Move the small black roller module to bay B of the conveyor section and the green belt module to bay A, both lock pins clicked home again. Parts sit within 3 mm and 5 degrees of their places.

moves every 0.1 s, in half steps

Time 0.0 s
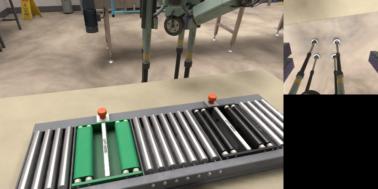C535 R530563461500600500400500493120e612532485

hold
B501498501
B502494502
B504488504
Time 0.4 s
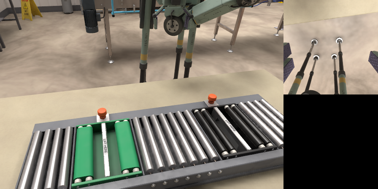C535 R530563460500600500400500493120e612532485

B505481506
B507475509
B509470511
B511466512
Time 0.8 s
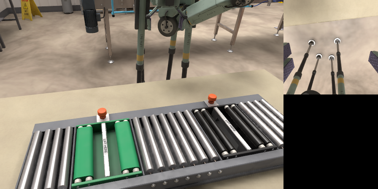C535 R523563456500600500400500490120e604532483

B512462513
B513459514
B513459514
B513458514
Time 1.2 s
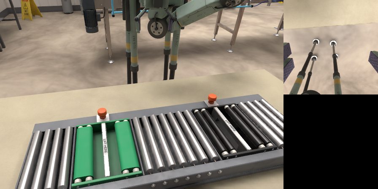C535 R511563448500600500401500486120e592532479

B513458515
B512460514
B512462513
B510465512
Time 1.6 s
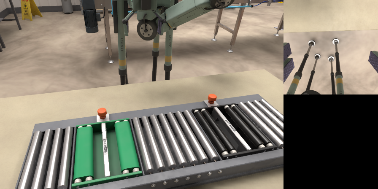C535 R501563441500600500402500482120e580532474

B510468511
B508473510
B506479507
B504485505
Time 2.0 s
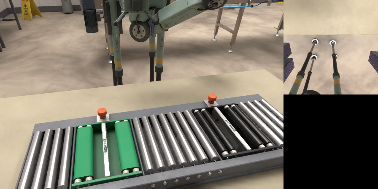C535 R493564436500600500402500480120e571532471

B503492503
hold
hold
hold
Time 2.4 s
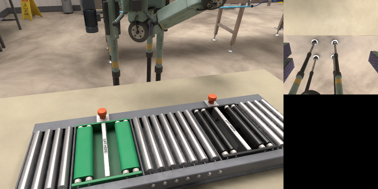C535 R493563435500600500402500479120e570532470

hold
hold
hold
R487510480490500498460
R470524457480500497460
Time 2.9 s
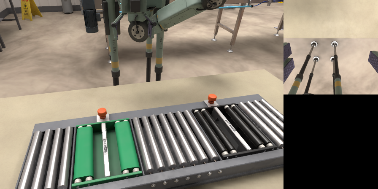C535 R491565432501600495402500479117e570532470

R456536433471500493460e474506446
R449542421464500492460e467512434
R444546414461500494460e464518426
R443548413458500493460e458528420
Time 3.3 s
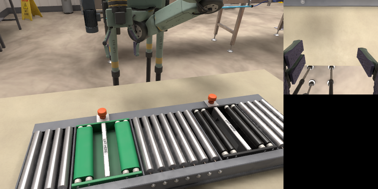C535 R480574415506596472402500479084e563533457

R441546414461500494461e453528423
R441548414460500492500e449516434
R445548413458500493500e448524435
R452548417458502493500e452524444
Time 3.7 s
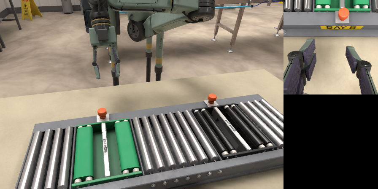C535 R469584397512583446402501479050e552538442

R465550421458502493500e461526455
R482548431461500494500e475540461
R494542446466500495500e487540471
R500534462473500496500
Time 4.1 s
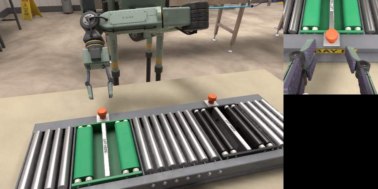C535 R466593385516568429402500479050e546545433

R503518480
hold
R502502499498502501500
hold
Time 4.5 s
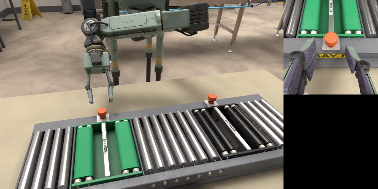C535 R466595382516563424402500479050e546546433

R500500500500500500500
hold
R500502496
R504510478493500499500
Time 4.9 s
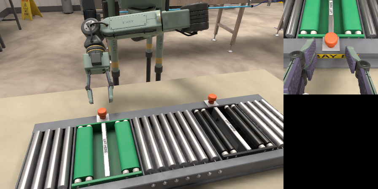C535 R466596381516563424402500479050e546546433

R508520460487500498500
R509520457490500498500
R506516465495500498500
R505508479
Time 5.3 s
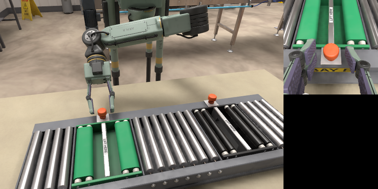C535 R468599373517558420402500479050e545548432

hold
hold
hold
R500500500500500500466
hold
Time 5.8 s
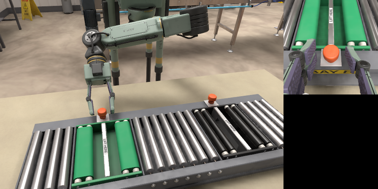C535 R468600373517558420402500479049e545548432

hold
hold
hold
hold
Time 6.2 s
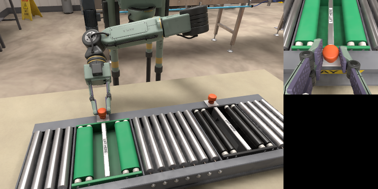C535 R468600373517558420402500479028e545548432

hold
hold
R500490500
R500472500
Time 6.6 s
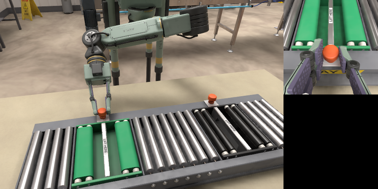C535 R468600373517558420402500479026e545548432

R499448503500500500500
R499430507501500502500e505478513
R498446517513500502500
R495480525528500506500
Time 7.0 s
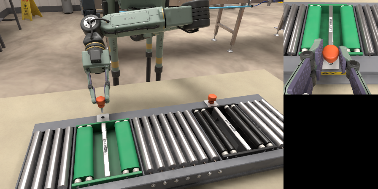C535 R468589374516560421402500479026e547544434

R493498533535500506500
R493506538538500507500
R492508536538500507500
R491510534538500507500
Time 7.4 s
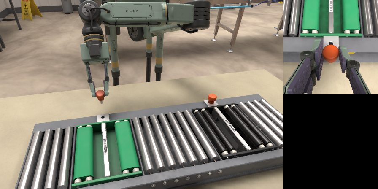C535 R466589382512580442402500479026e547545434

R493514533538500507500
R493516531538500507500e495526487
R495518525538500507500e494530485
R496522522538500507500e494532485
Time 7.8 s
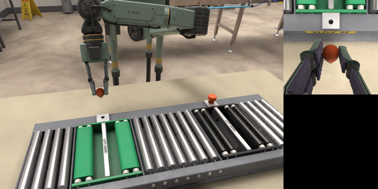C535 R464592388507594466402500479026e546550432

R495526521538500507500e494530485
R496530518538500507500e494512492
R496534514538500507500e495504496
R498536510538500507500
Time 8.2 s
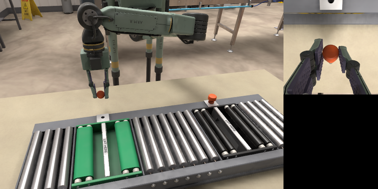C535 R464597392503599489402500479026e545553429

R499538507539500509500
R500544504539500509500e492526489
R499544503536500508500e487516489
R499542503533500507500e489528488
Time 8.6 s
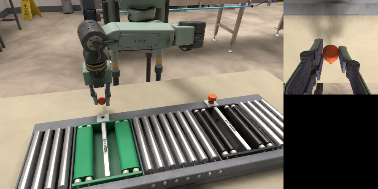C535 R463606393496598518402500479026e543559427

R499542503528500506500
R500538500517500502500
R500526500
R500512500
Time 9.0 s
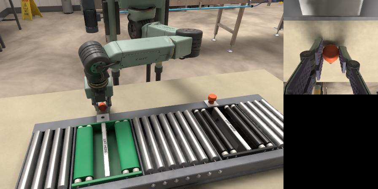C535 R463614393493594534402500479026e541565424

hold
hold
R500500500500498500510
R500500500500500500508
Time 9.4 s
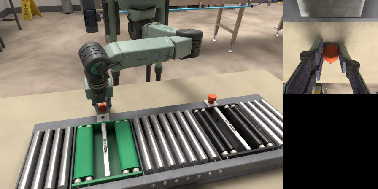C535 R463615393493594534402500479026e541566424

R500500500500500500500
hold
R500496500
R501472502496500500500
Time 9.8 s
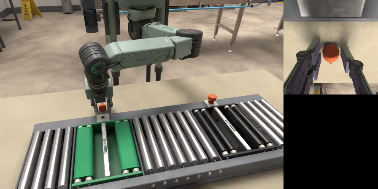C535 R463615393493594534402500479035e541566424

R502444499490500498500
R504418486482500496500
R506410468478500496500
R512428437478500496500
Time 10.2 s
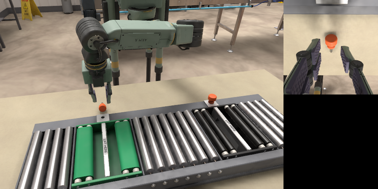C535 R464599390495597523402499479035e541556426

R518458409482500496500
R521484394485500497500
R523498389486500496500
R523504389486500496500
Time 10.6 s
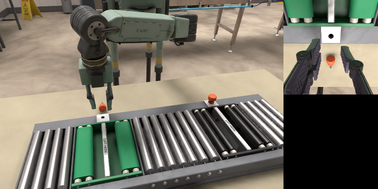C535 R468593370497599512402500479035e533552424

R524504386485500497500
R523508389485500497500
R522516396486500496500
R515538425489500497500
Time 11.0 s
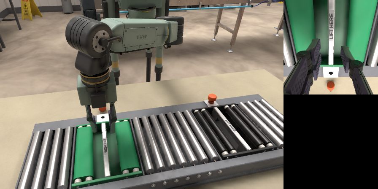C535 R473595347499600503402500479035e521553419

R509558457
R506564481
R501556493
R499534498
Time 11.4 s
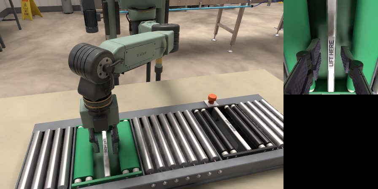C535 R475607341500600501402500479035e519559418

R500512500498500501500
hold
hold
R500500500500500500465
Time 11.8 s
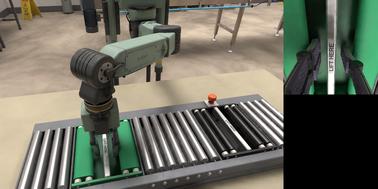C535 R475608341500600500402500479035e521560418

hold
hold
hold
hold
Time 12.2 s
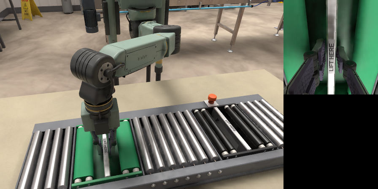C535 R475608341500600500402500479015e521560418

hold
hold
hold
R500496500
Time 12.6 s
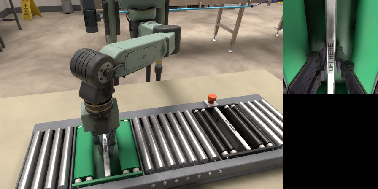C535 R475608341500600500402500479013e521560418

R500478500
R500452500
R498424501
R505404504
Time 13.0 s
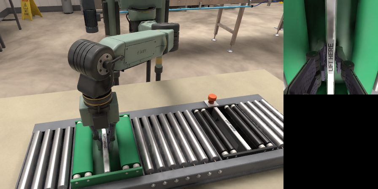C535 R475603341500600501402500479013e518556418

R529416507
R560434511
R589466519
R602484521
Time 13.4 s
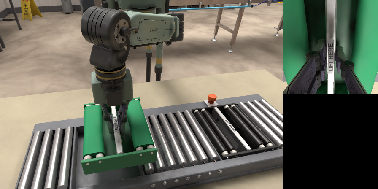C535 R483589342500600500402500479013e525550421

R607494523
R605494524
R605496524
R602498523
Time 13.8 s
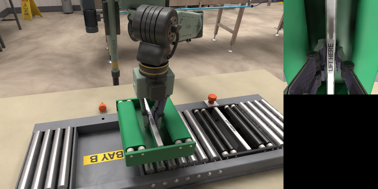C535 R508589348500600500402500479013e542551429

R579510517
R554524512
R526526507
R508518503
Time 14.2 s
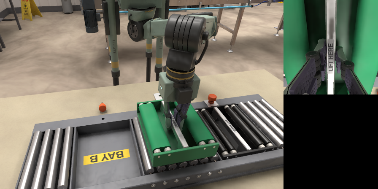C535 R521594351500600500402500479013e551553434

R498504501
hold
hold
R501502502500500500521
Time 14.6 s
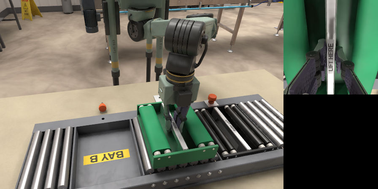C535 R521596351500600500402500479013e551554434

hold
hold
hold
hold
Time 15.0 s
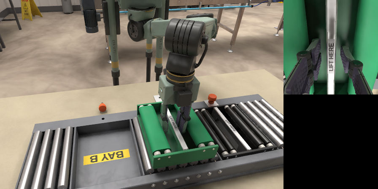C535 R521596351500600500402500479034e551554434

R500500500
R500496500
R500474500
R501450502
